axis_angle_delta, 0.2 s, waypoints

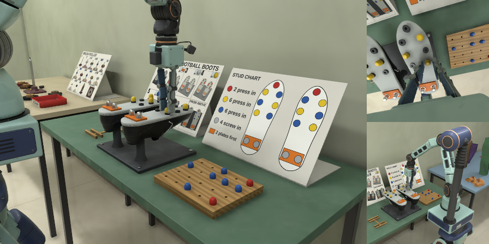R 494 0 168, -1 1 -100, 4 -100 -1, 27. Base. Camera -37 -772 404, 58 76 -30, 79 -61 0

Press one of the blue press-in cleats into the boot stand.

position: 0.0 0.0 0.0; rotation: -0.87 -0.14 -0.47 0.1; gripper: 2.7
base: 0.0 0.0 0.0
